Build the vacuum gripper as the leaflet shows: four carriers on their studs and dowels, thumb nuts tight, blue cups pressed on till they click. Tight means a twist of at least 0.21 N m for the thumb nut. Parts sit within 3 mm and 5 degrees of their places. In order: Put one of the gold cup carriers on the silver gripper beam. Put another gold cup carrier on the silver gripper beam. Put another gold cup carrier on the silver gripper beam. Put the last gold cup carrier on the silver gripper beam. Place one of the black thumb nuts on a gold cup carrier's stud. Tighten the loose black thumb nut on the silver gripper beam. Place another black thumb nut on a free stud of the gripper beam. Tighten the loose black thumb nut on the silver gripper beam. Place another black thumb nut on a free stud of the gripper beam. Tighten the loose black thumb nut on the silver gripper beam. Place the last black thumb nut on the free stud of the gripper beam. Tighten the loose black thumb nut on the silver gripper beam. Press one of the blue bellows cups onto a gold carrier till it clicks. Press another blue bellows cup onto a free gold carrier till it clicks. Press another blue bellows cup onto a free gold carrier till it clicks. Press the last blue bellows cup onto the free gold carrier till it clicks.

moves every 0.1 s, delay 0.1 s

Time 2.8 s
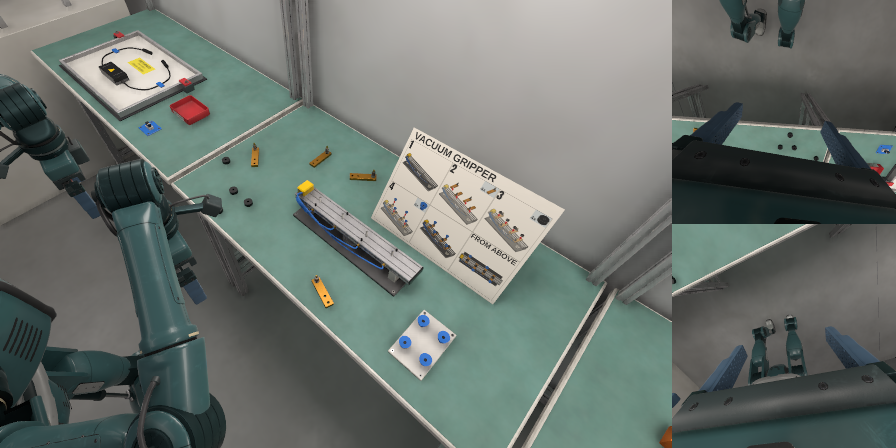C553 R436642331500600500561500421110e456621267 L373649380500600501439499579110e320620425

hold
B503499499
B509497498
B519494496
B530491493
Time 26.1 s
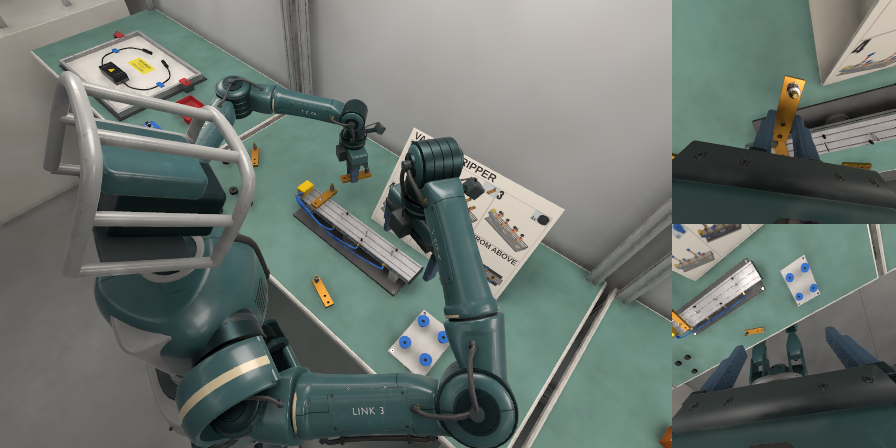C553 R533642342500600500549500413110e543621276 L514701442501600501532500405023e439639455

L510490440499480501500
L515496440499481501500
L518501443500482500500
L517508451500485500500
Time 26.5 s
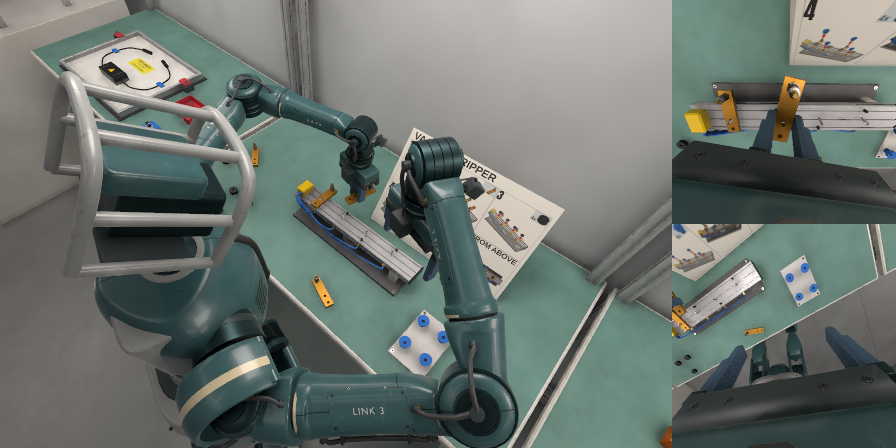C553 R533642342500600500549500413110e543621276 L517696417500600500557500418023e449636450

L514514461500488500500e527501482
L508520478499492500500
L503521492
L501515500
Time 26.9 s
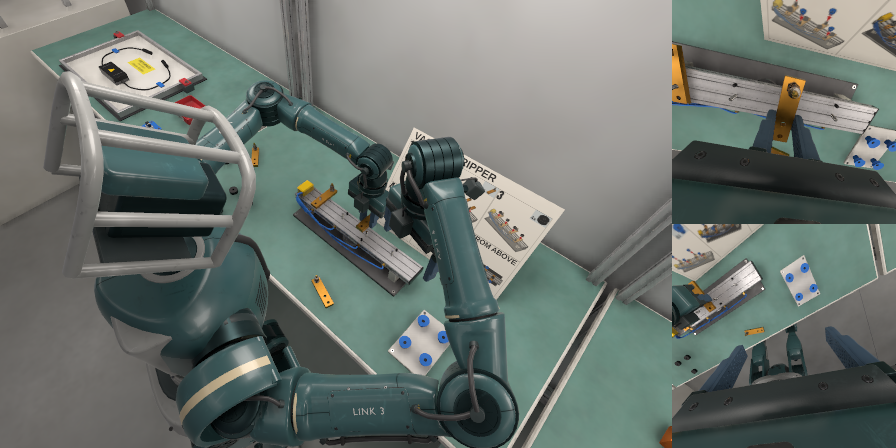C553 R533642342500600500549500413110e543621276 L523701401500600500571500429023e461636443

hold
hold
hold
hold
hold
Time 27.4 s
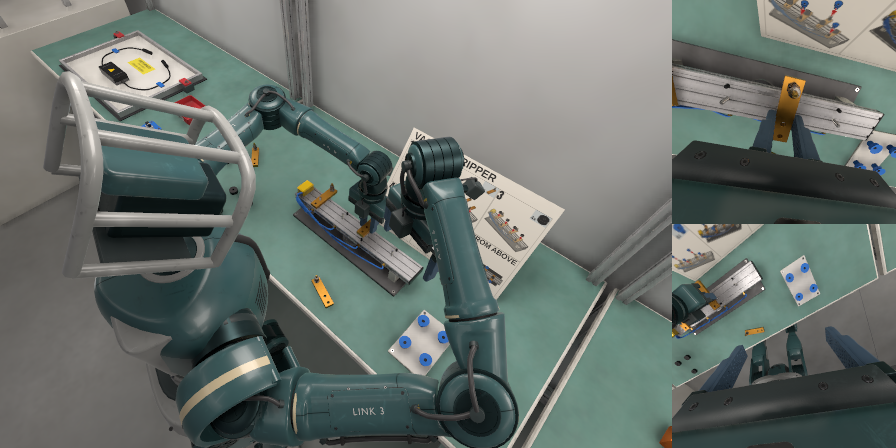C553 R533642342500600500549500413110e543621276 L523705401500600500571500430023e461638443

hold
L500501500
L500503501
L500505501
L501505501
L501505500
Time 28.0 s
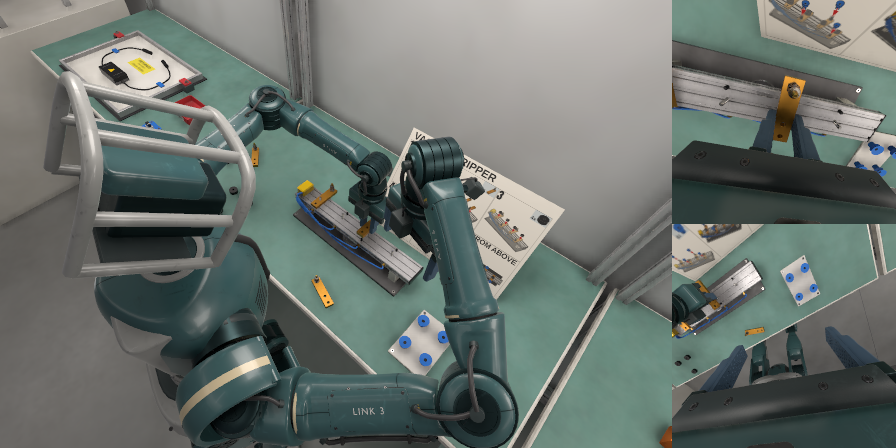C553 R533642342500600500549500413110e543621276 L523706401500600500571500430023e461639443

L500505500
L500505500
L500505500
L500505500
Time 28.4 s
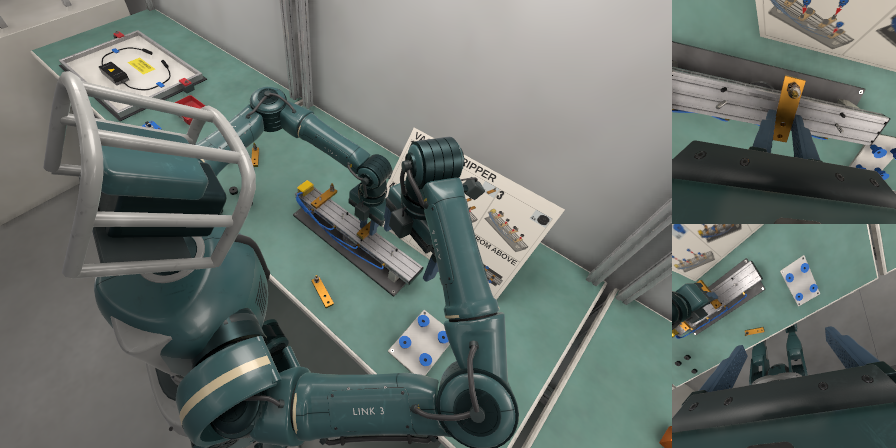C553 R533642342500600500549500413110e543621276 L523708401500600500571500430023e462640443

L500506500
L500506500
L500505500
L500505500
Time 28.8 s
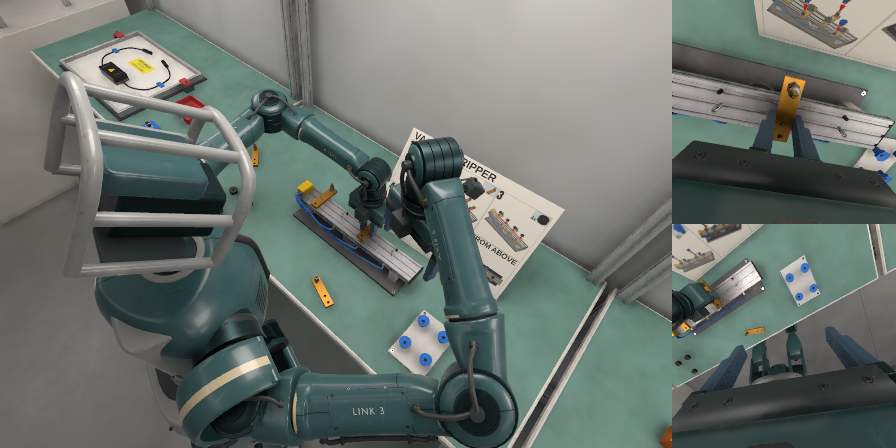C553 R533642342500600500549500413110e543621276 L523710401500600499571500430023e462641443

L500505500
L500505500
L500505500
L500504500
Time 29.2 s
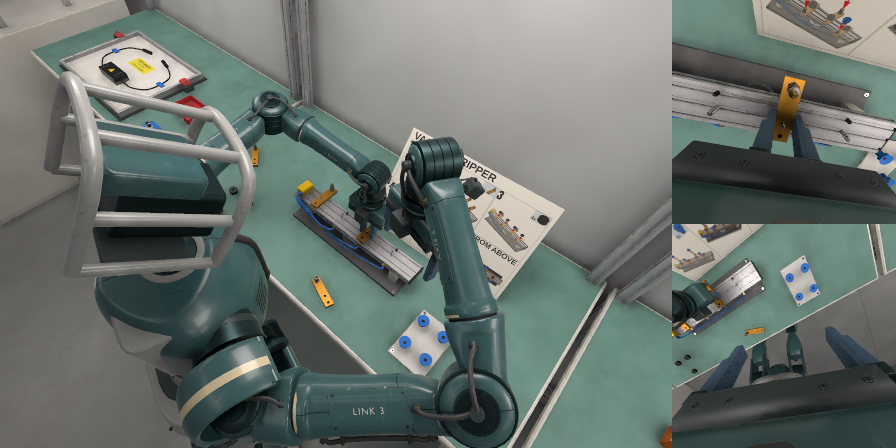C553 R533642342500600500549500413110e543621276 L523713401500600500571500430023e462643443

hold
hold
R507506488500504500500e497497483 L500502500500500500514
R514512474500509500500e493495464 L499500500500501500513
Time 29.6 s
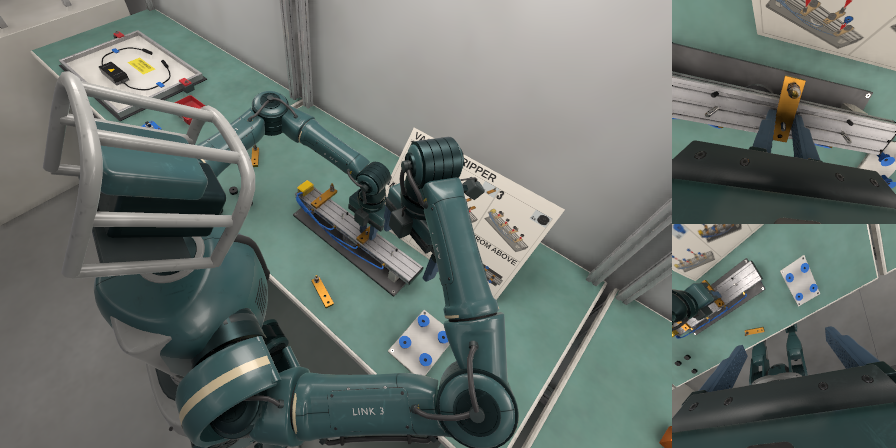C553 R533642342500600500548500413110e543621276 L523713401500600500571500430023e462643443

R521518458500515500500e487494447 L497489497500504500500
R525522450500518500500e482497441 L494476492500510500500
R527525445500520500500e481508442 L486477482501526500500
R527525444500520500500e483520449 L477489472501541501512
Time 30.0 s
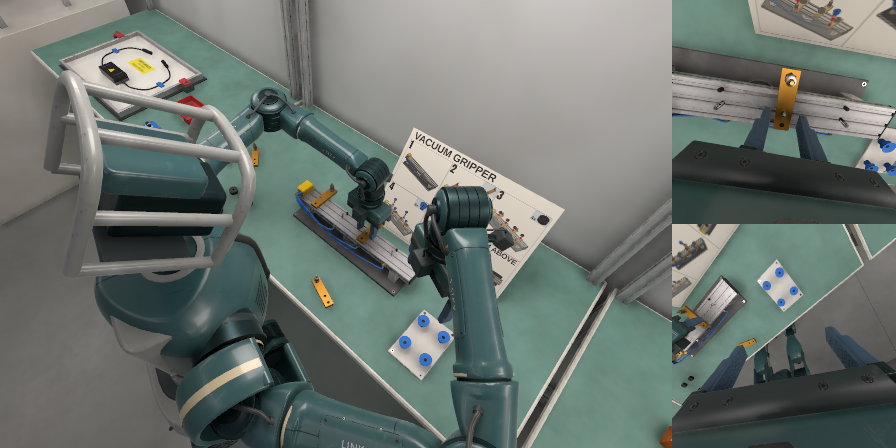C553 R543651325500600500528500404110e538620256 L521707399500600500563500422036e462640443

R528525444500520500500e482524454 L473498466500549501500
R527525446500519500500 L472503465500551500500
R523521455499516499500 L471506465500552500500
R517515467499512499500 L472506466500551501500
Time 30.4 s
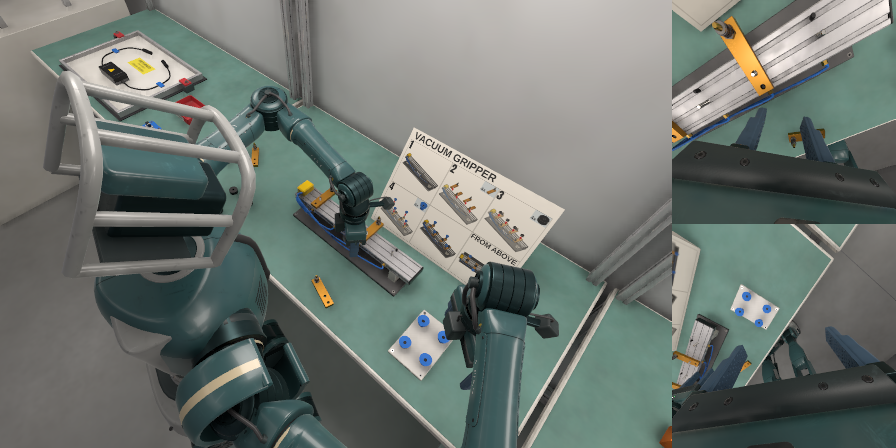C553 R555662300500600501498501400110e529631234 L509707383501600501489501401048e463639442

R510508482 L472507466500551501500e511500491
R503503493500502500500 L472508466500550501500
R500500499 L473512467500548500500
L476516470500544500500
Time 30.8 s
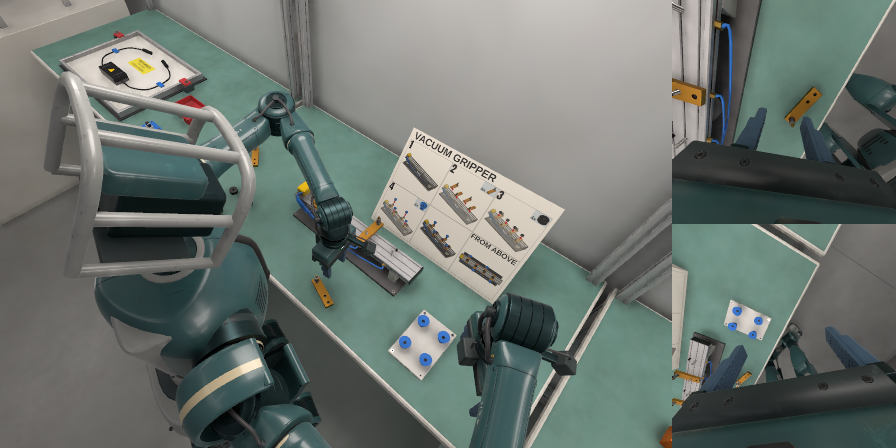C553 R557664295500600501492501400110e527633231 L499709371500600501431501427048e467640438

L485522481500528501500
L494524493500511501500
L499517499
hold
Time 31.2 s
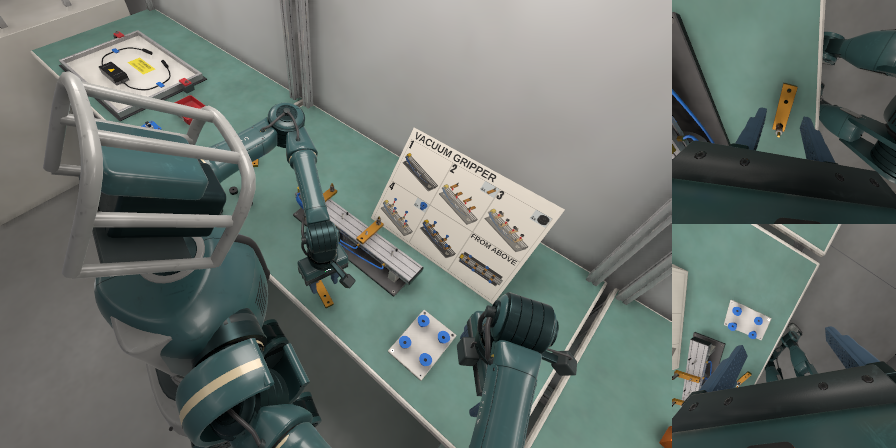C553 R557664295500600500492500400110e527633231 L493719364500600501411500455048e472645434

hold
L500500501
hold
hold
hold
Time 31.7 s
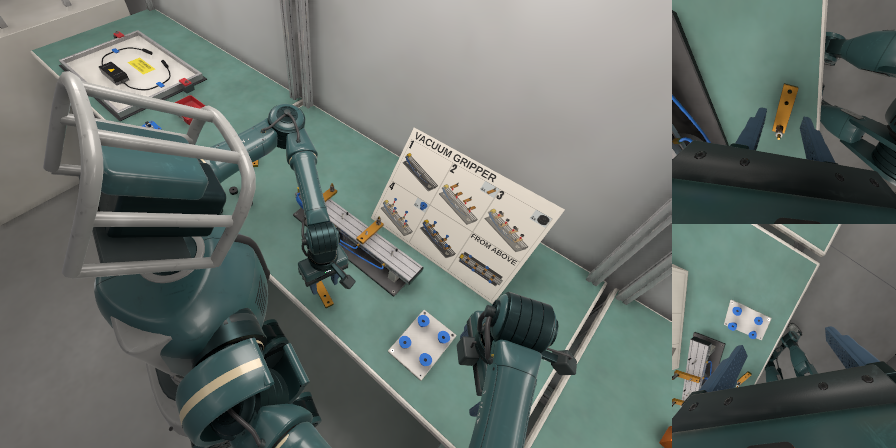C553 R557664295500600500492500400110e527633231 L493719364500600501411500454048e472645434

L500509499
L500517499499501500500
L500521499
L500520500499501499500
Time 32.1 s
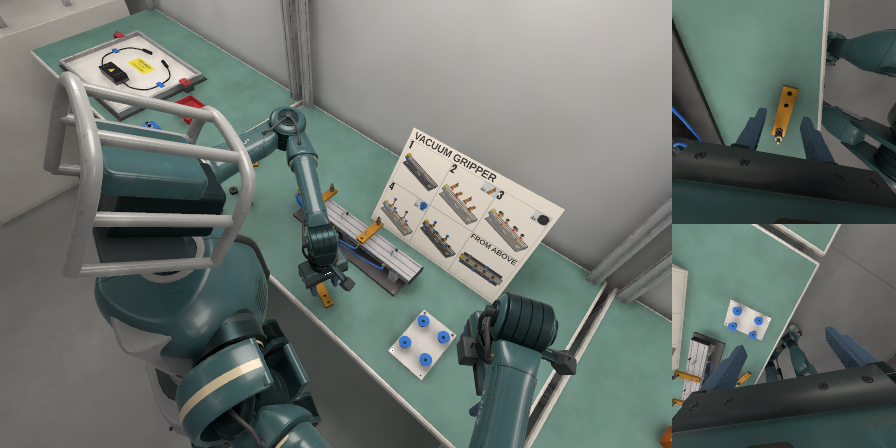C553 R557664295500600500492500400110e527633231 L493722364500600500411500455048e472648434

L499518500500501499500
L500515500
L500508499
L500503500
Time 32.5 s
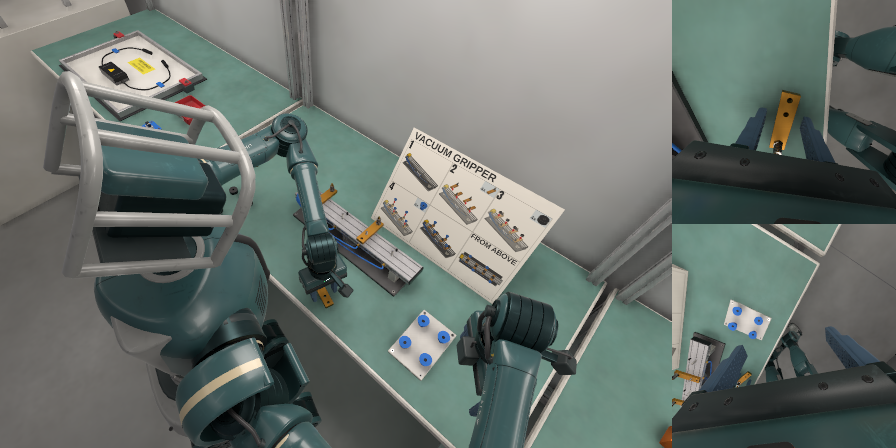C553 R557664295500600500492500400110e527633231 L493730364500600500410500456048e472652433

hold
L500500500500500500460
L500500500500500500460
L500500500500500500460
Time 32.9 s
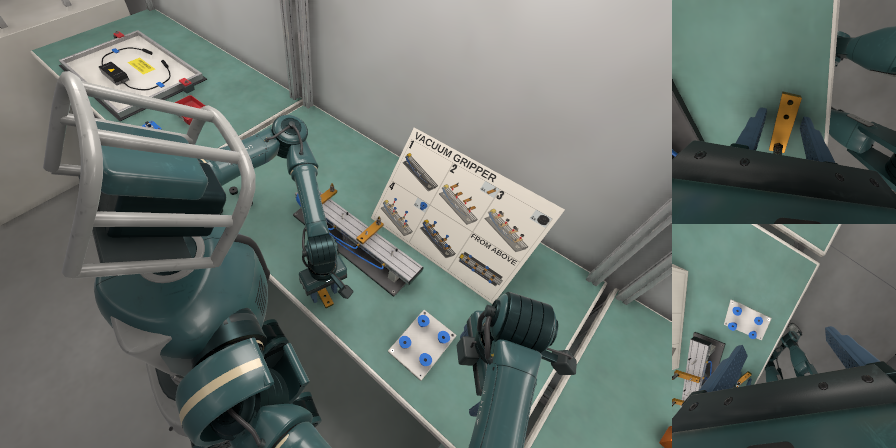C553 R557664295500600500492500400110e527633231 L493730364501600500410500456044e472653433

L500500500500500500465
hold
hold
hold
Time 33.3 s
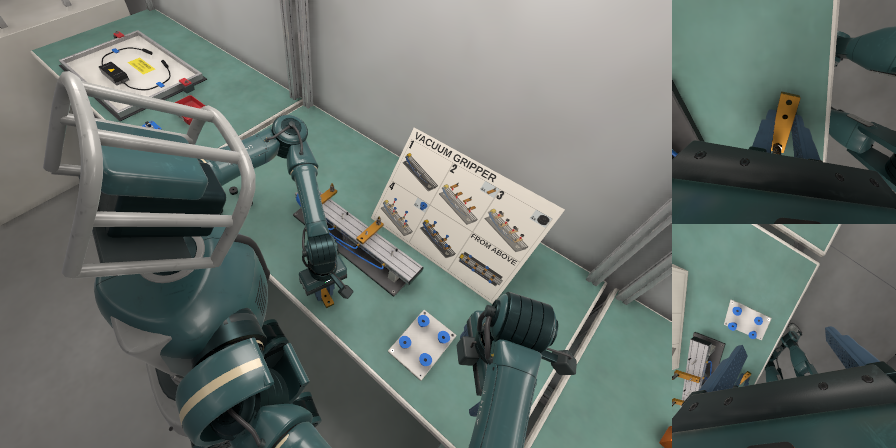C553 R557664295500600500492500400110e527633231 L493730364501600500410500456023e472653433

hold
L501488500500498501500e501488500
L504475502500495501500e500481501
L515467506500482500500e498482504
L525468511500469500500e496485504
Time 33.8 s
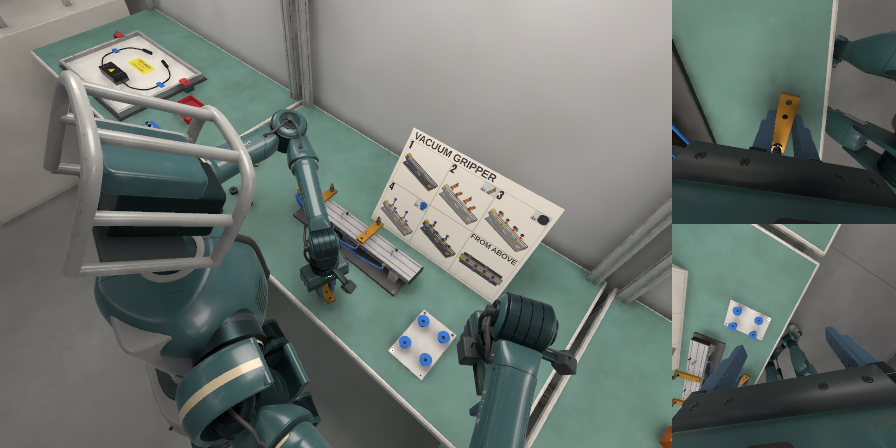C553 R557664295500600500492500400110e527633231 L495724364500600500413500451023e473649433

L533471514500460500500
L536474515500456500500
L537478515500455500500
L537479516500455500500
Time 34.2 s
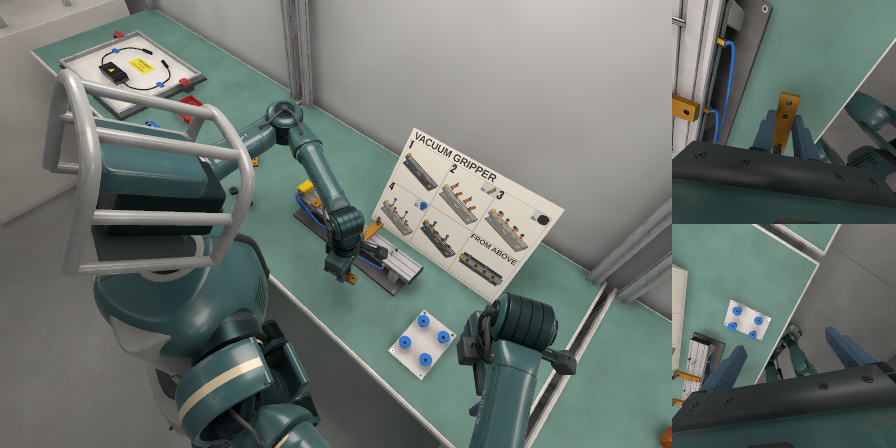C553 R557664295500600500492500400110e527633231 L508712370500600500455499411023e471643435

L537480516500455500500
L537479516500454500500
L536480515501455500500
L536482515501456500500
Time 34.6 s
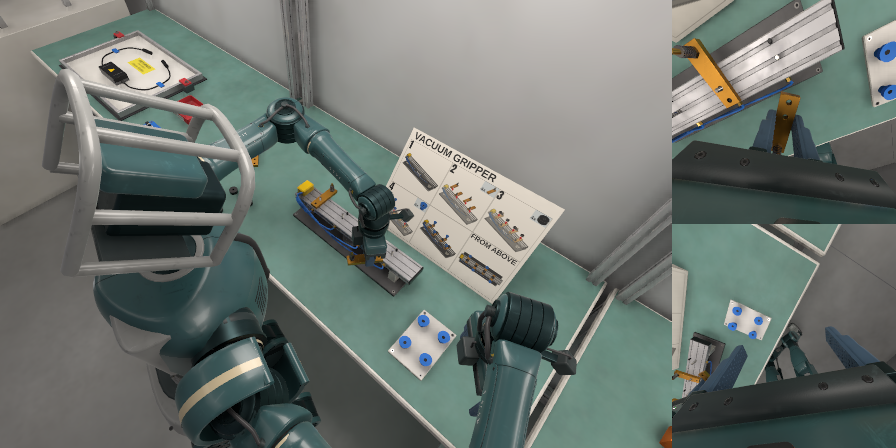C553 R557664295500600500492500400110e527633231 L526703378499600500527500404023e474639432

L534489515500458500500
L531497514500462499500
L519509508500476499500
L507517503
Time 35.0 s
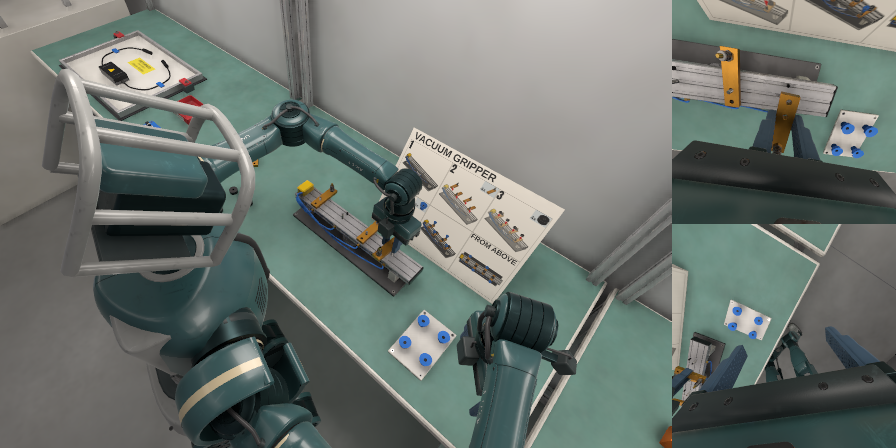C553 R557664295500600500492500400110e527633231 L538701383500600500571500429023e477639427

L500514500
hold
hold
L500500500
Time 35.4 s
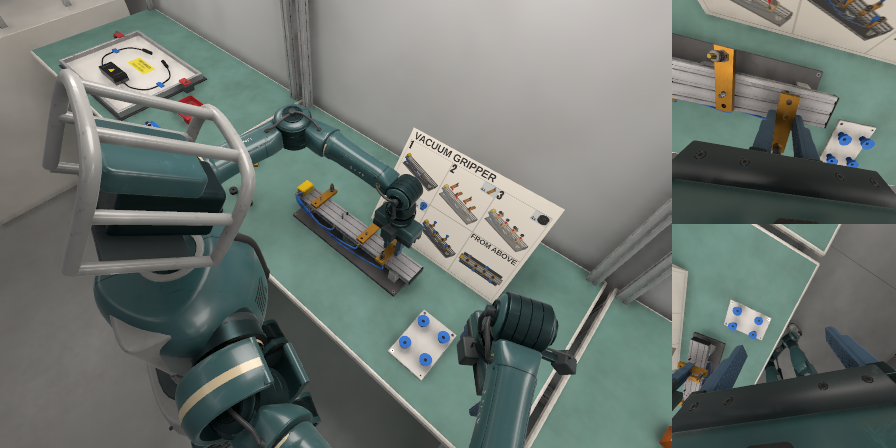C553 R557664295500600500492500400110e527633231 L538705383500600500571500430023e477641427

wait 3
L499501500
L499504500
L499506500
L499506500
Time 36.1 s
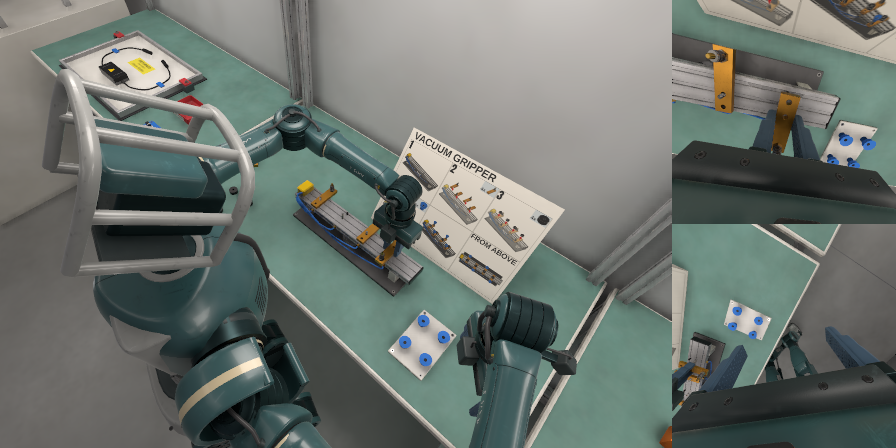C553 R557664295500600500492500400110e527633231 L537706383500600500571500429023e477641427

L499506500
L500506500
L500506500
L500506500
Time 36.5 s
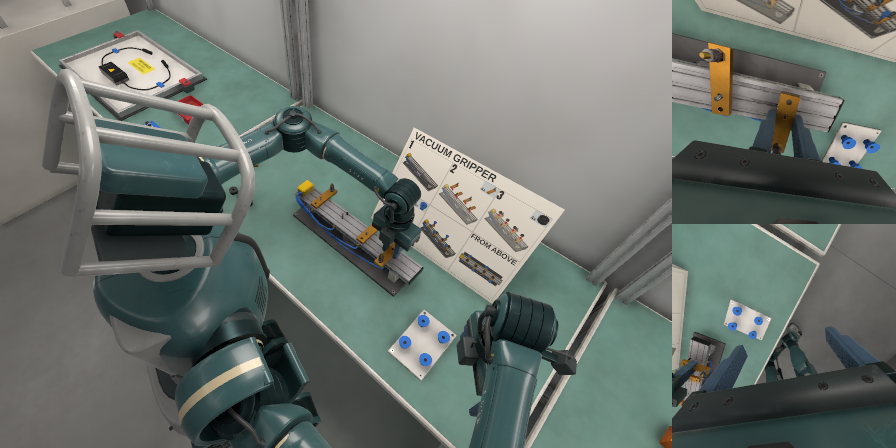C553 R557664295500600500492500400110e527633231 L537709383500600500571500429023e477643427

L500506500
L500506500
L500505500
L500505500
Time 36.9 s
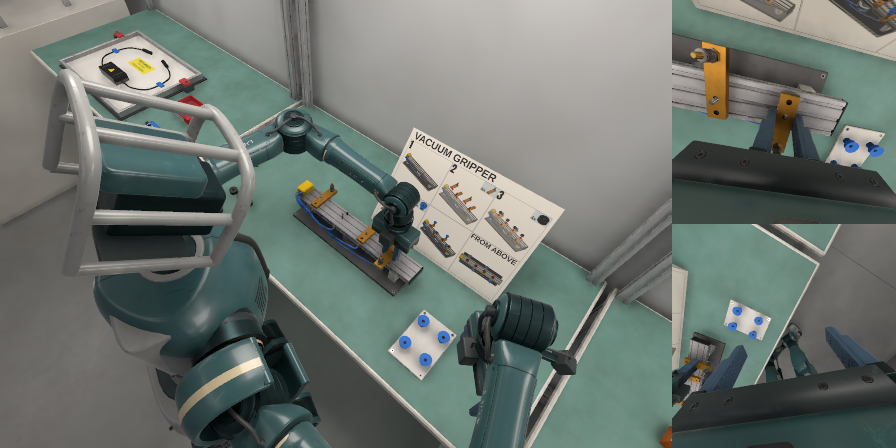C553 R557664295500600500492500400110e527633231 L537711383500600500571500429023e477644427

L500506500
L500506500
L500504500
L500502500
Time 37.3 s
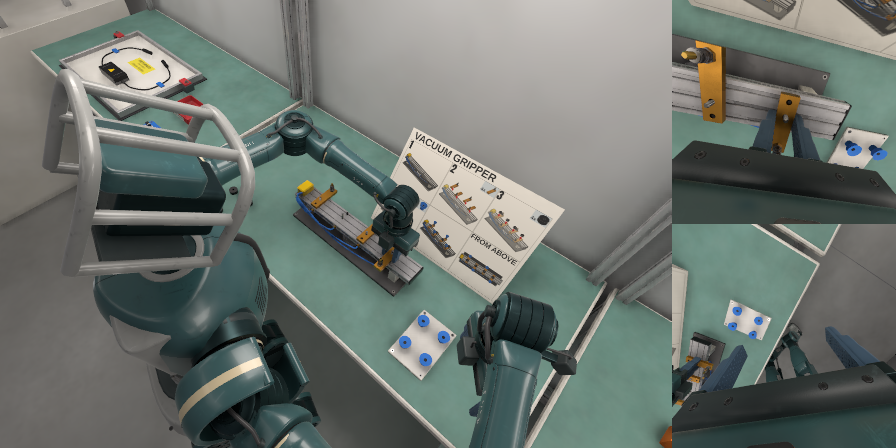C553 R557664295500600500492500400110e527633231 L537713383500600500571500429023e477645427

hold
hold
L500500500
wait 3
L500500500500500500515
L500500500500500500513
hold
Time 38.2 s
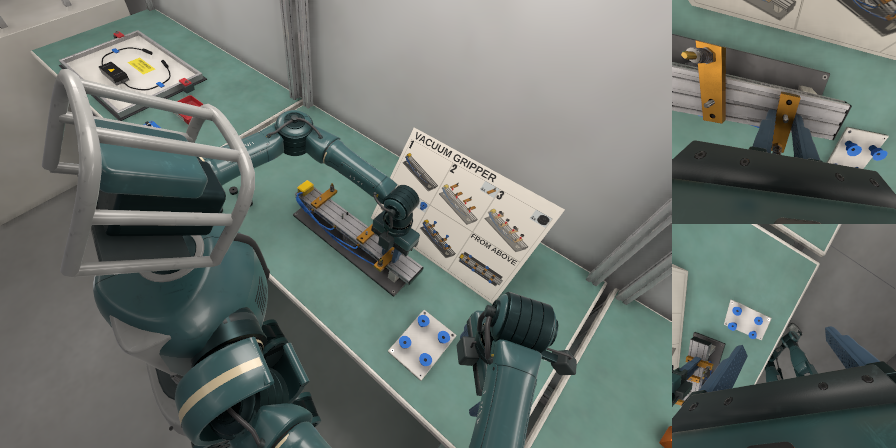C553 R557664295500600500492500400110e527633231 L537713383500600500571500429023e477645427

hold
L500496501
L499486503
L496477510500498500500
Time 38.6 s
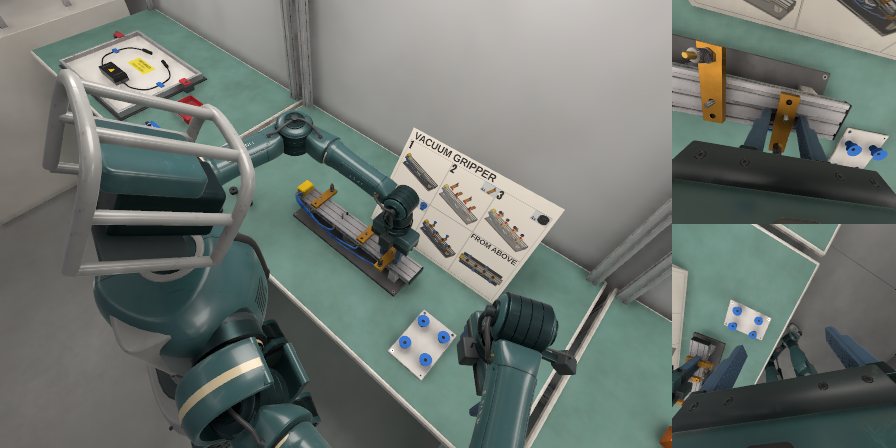C553 R557664295500600500492500400110e527633231 L537713383500600500571500429036e477645427

L489474526500496501500
L484477542500495501512
L479483551500494500500
L478487555500493500500
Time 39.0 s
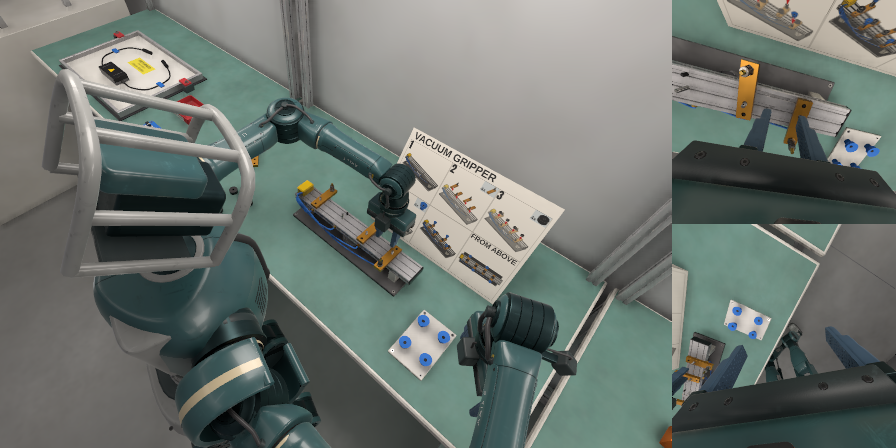C553 R557664295500600500492500400110e527633231 L533703393499600500574500433037e471640434

L477490557500492500500
L478491557500492500500
L477492557500493500500
L477492557500493501500
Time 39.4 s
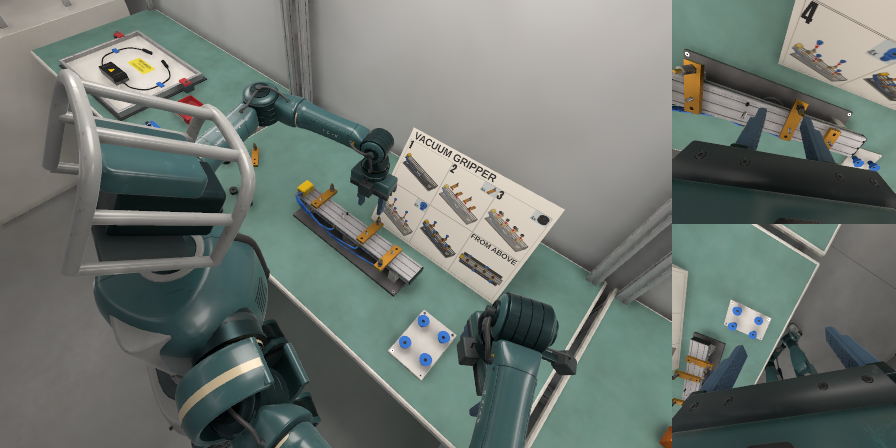C553 R557664295500600500492500400110e527633231 L524699416500600500581500441048e455638447

L477492557500493501500
L478493557500492500500e468497513
L478494557501492500500e469498511
L477494557501493500500e471500509
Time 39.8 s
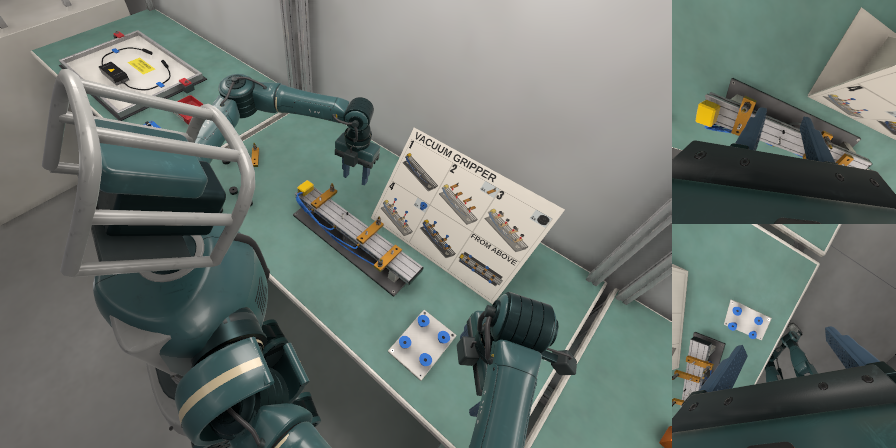C553 R557664295500600500492500400110e527633231 L514695440500600499587500450048e441638454

L477496557500493500500e475501507
L477496558500493500500e479500505
L478495557500493500500
L480496551501493500500
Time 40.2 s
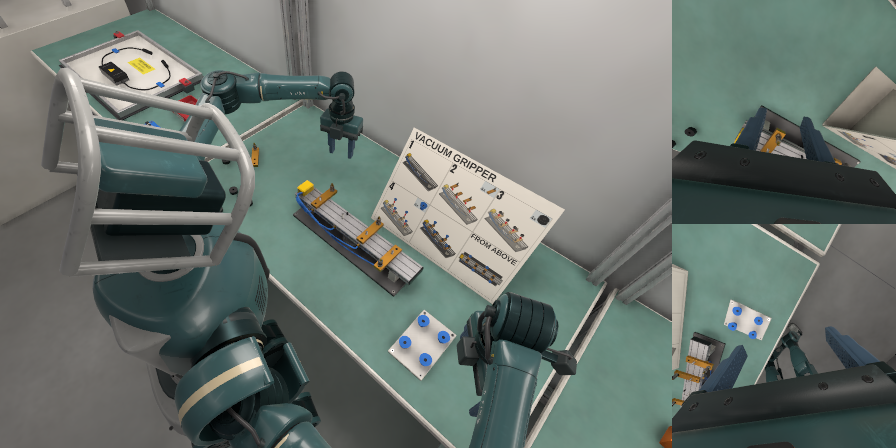C553 R557664295500600500492500400110e527633231 L505693464500600500591500459048e430638457

L483496542501494500500
L488498529
L495499514500498500500
hold
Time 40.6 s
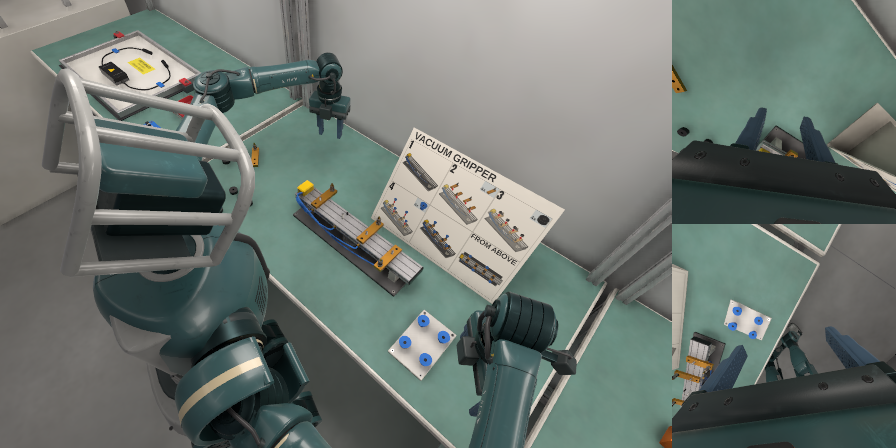C553 R557664295500600500492500400110e527633231 L497692483500600500594500467048e426638458

hold
hold
L500500500
hold
B500500507
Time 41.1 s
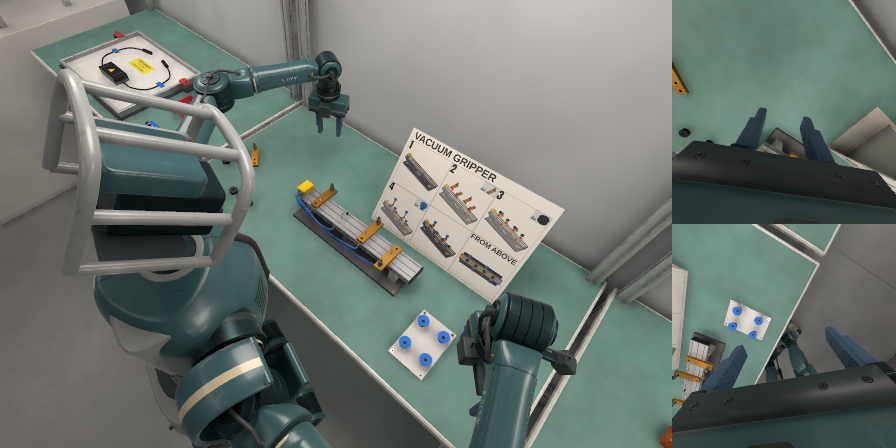C553 R557664295500600500492500400110e527633231 L497692483500600500595500468048e426638458

B500499520
B500498537
B500497552
B499497563
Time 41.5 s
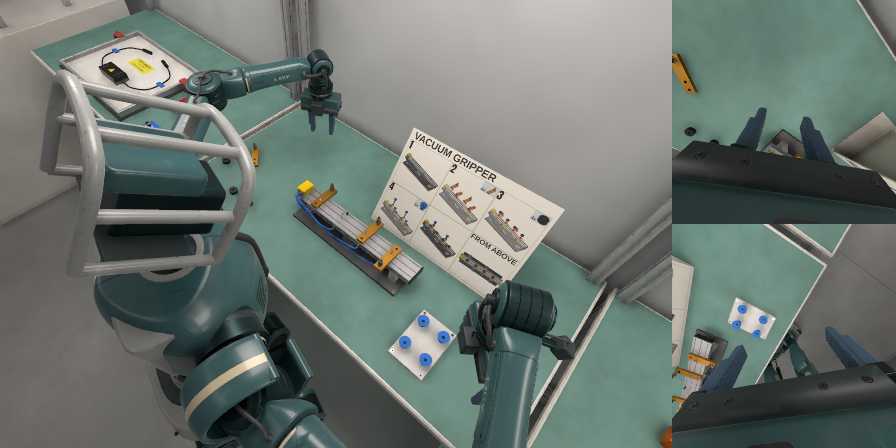C553 R559664302500600500498500400110e532633236 L489692486500600500596500473048e419638457

B499496570
B499496572
B500496570
B500497563
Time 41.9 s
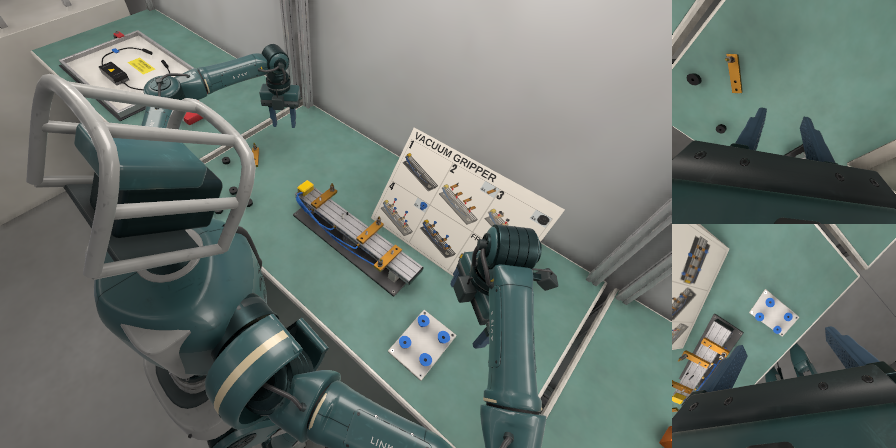C553 R562664329500600500519500402110e552633261 L453692493500600500600500494048e388638449

B500498552
B500498538
B500499521
hold
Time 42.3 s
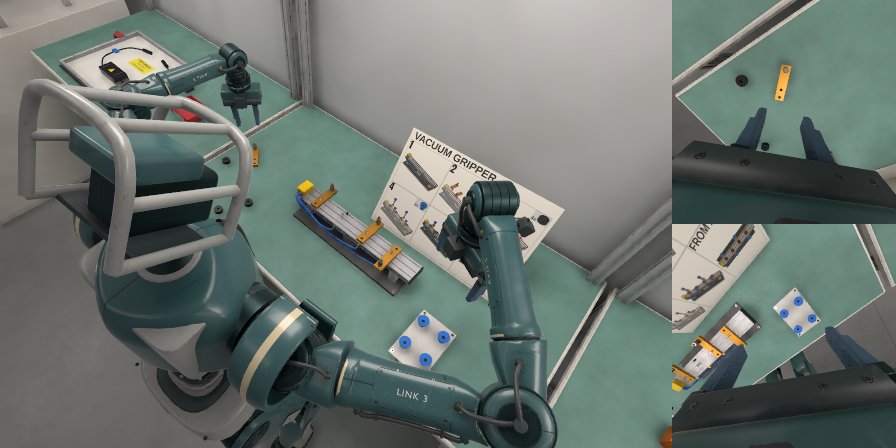C553 R560664346500600500533500406110e559633275 L430692494500600500600500508048e375638442

hold
hold
hold
hold
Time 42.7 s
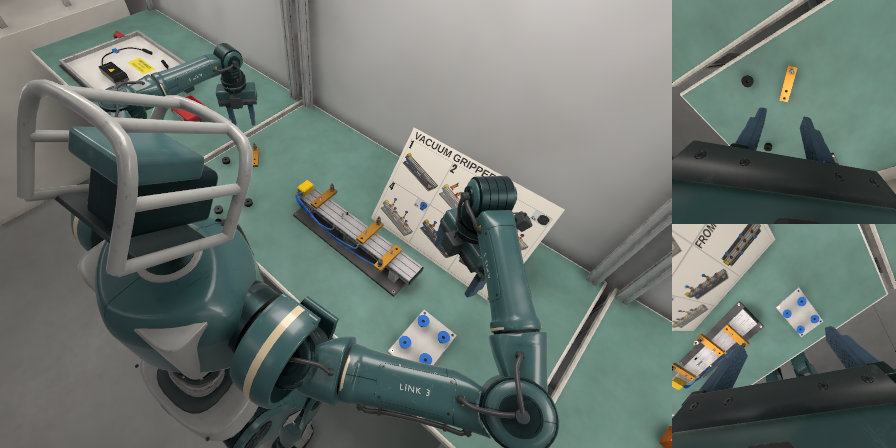C553 R560664346500600500533500406110e558633275 L430692494500600500600500508048e375638442

L501511500
L502523501
L502535501
L502540502500501500500
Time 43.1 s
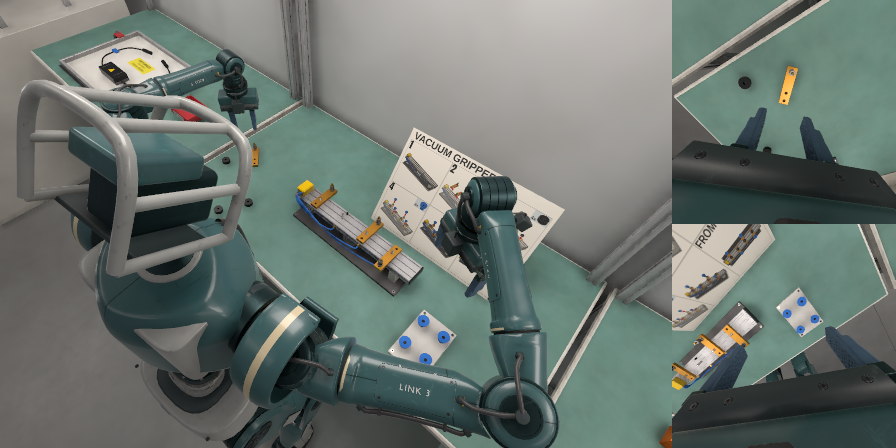C553 R560664346500600500533500406110e558633275 L430698494500600500600500508048e375640443

L502540501
L501537501
L500529501
L500521500
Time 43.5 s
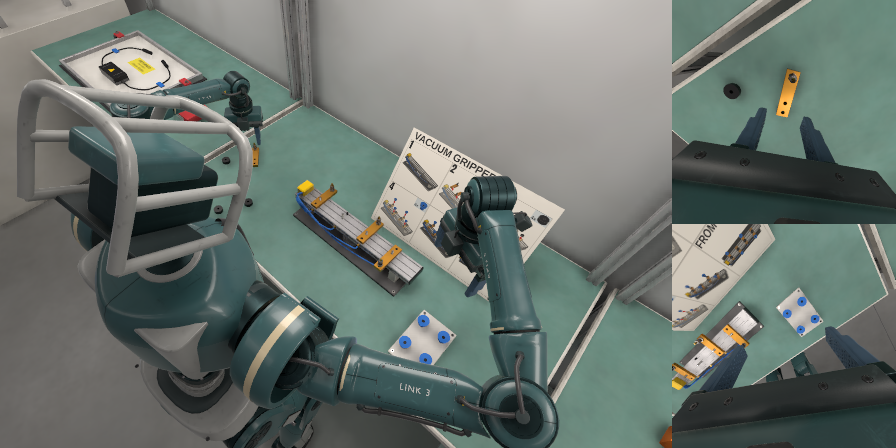C553 R560664346500600500533500406110e558633275 L431714494500600499600500508048e377646443

L501512500
hold
hold
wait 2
L500509500
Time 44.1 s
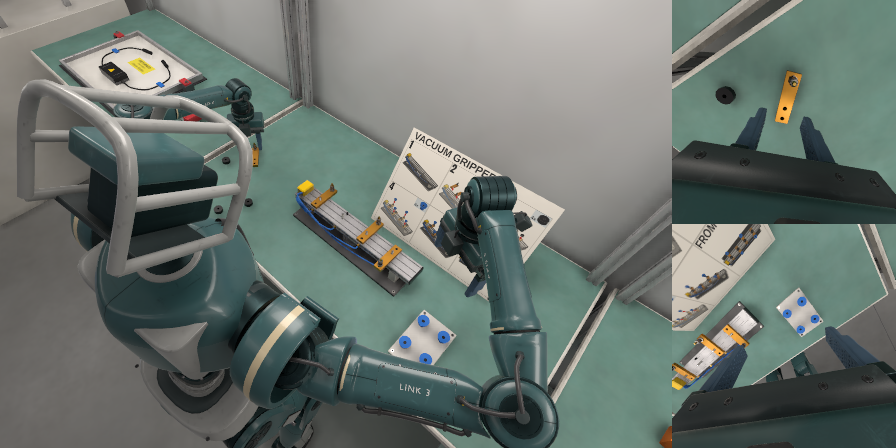C553 R560664346500600500533500406110e558633275 L431718494500600500600500507048e378648443

L501518500501501500500
L502523500
L502521501
L501519501
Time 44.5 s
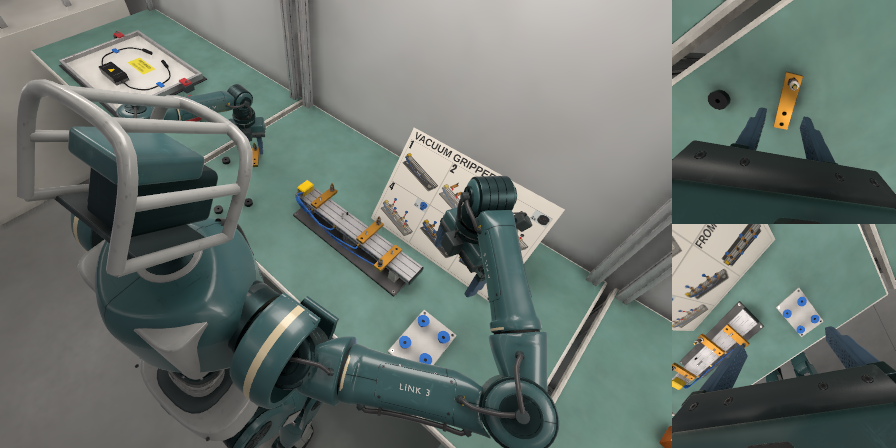C553 R560664346500600500533500406110e558633275 L431724494500600500600500506048e378651444

L500516500
L500509500
L500503500
hold
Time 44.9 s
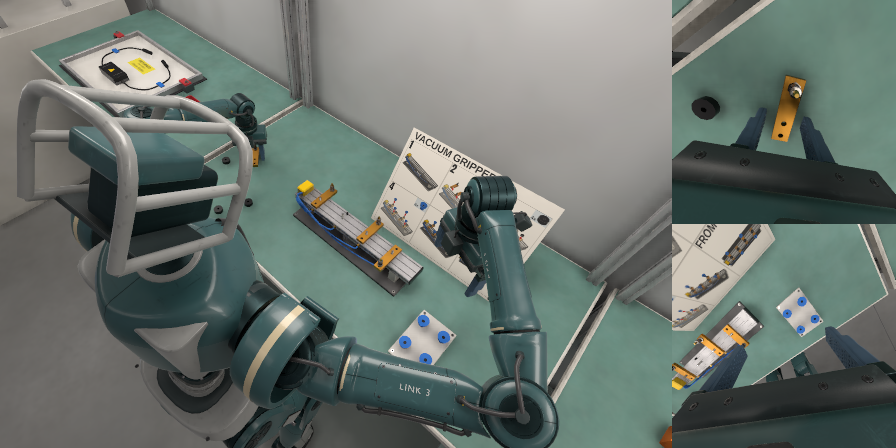C553 R560664346500600500533500406110e558633275 L431731494500600500600500506048e380653444

L500500500500500500460
L500500500500500500460
L500500500500500500460
L500500500500500500461
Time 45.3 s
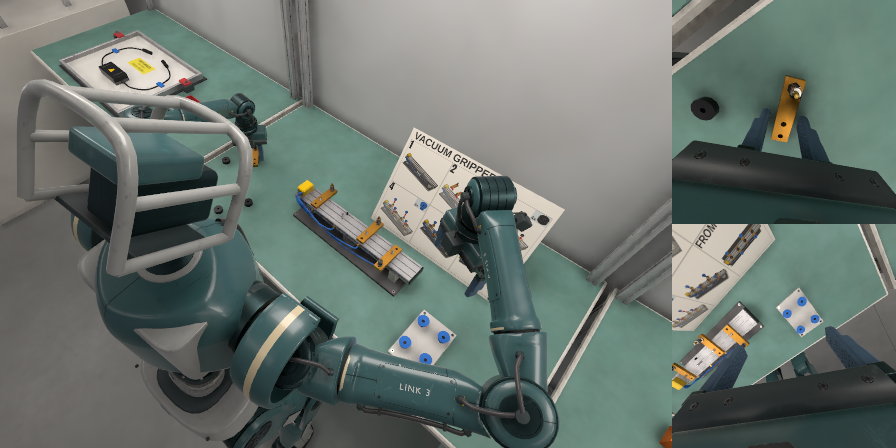C553 R560664346500600500533500406110e558633275 L432731494500600500600500506034e380653444

hold
hold
hold
hold
L502486498500503500500
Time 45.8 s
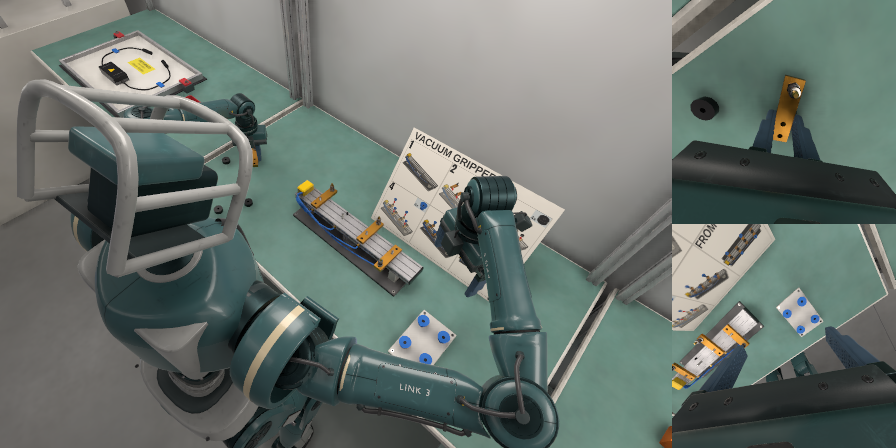C553 R560664346500600500533500406110e558633275 L432731494500600500600500506023e380653444

L505472494500508500500
L514464485500523500500
L523466475500538500500e497483500
L529470469500547500500e501485501
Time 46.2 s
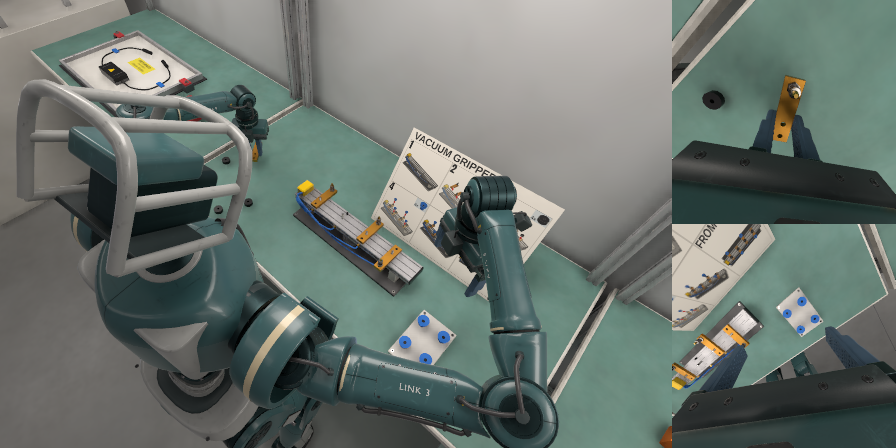C553 R560664346500600500533500406110e558633275 L435720490500600500599500484023e378650444

L530475467500549500500e506487501
L531478466500550500500
L531478466500550500500
L532479466500550500500
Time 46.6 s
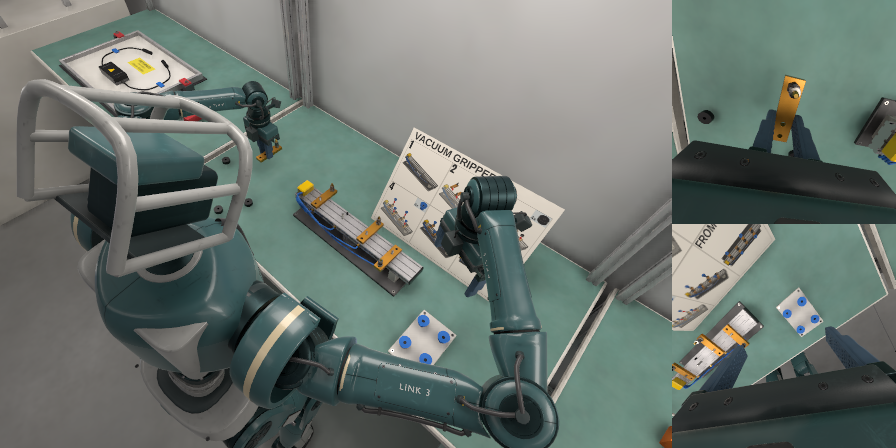C553 R560664346500600500533500406110e558633275 L450708475500600500557500418023e381643444

L531480466500550500500
L532481466500551500500
L532483466500551500500
L532486466500550500500
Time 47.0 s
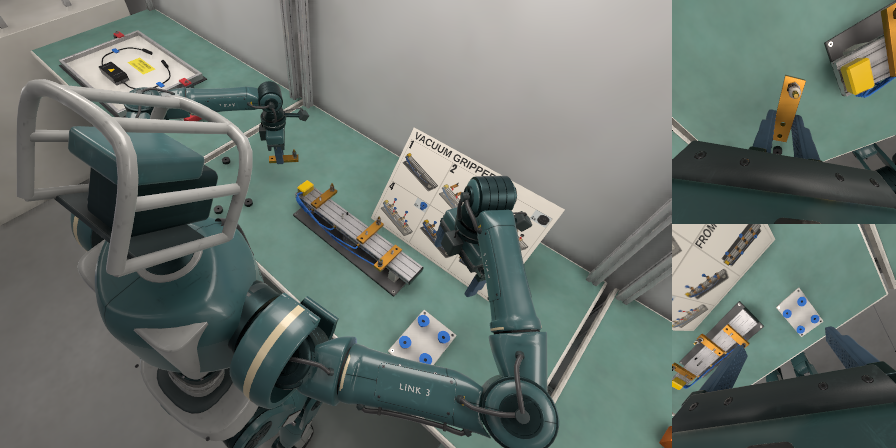C553 R560664346500600500533500406110e558633275 L463700461500600500487500401023e389641445

L532489465500550500500e527493500
L533490465500551500500e530493499
L533492464500551500500e530496498
L533495464500550499500e533496496
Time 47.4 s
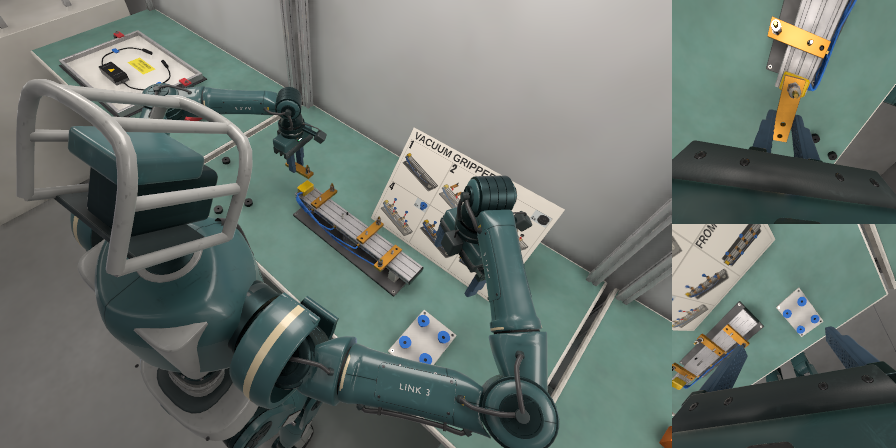C553 R560664346500600500533500406110e558633275 L475696448500600500431500428023e398639445

L533498463500550499500e533499495
L534499464501550500500e536500493
L534500463500551500500
L534501464500550500500
